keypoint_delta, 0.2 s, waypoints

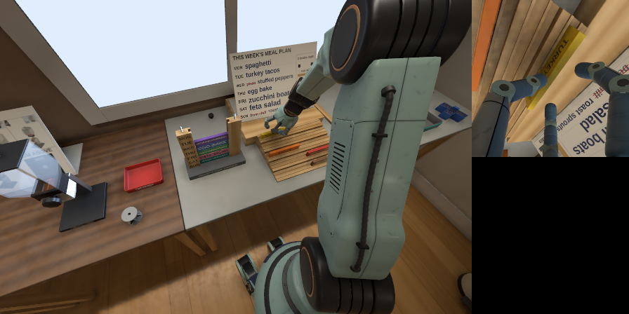R 186 580 562, -11 94 31, -33 -33 89, 50, tips 0 -13 147, 37 21 147, -37 22 147. Base. Camera 692, 0 82 57, 100 0 0

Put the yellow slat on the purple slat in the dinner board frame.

R501517504499498504501501496t500500500i500500500m500500500 B500500500
